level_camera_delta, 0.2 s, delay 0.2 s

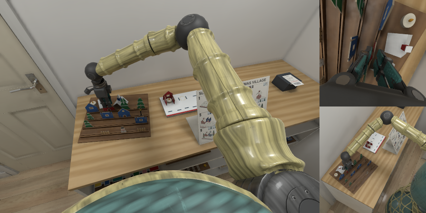R -317 659 604, 0 100 0, -10 0 99, 17. Base. Head -24 49. Camera 741, 0 75 66, 100 0 0

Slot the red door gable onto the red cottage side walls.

R500516500 B500500500
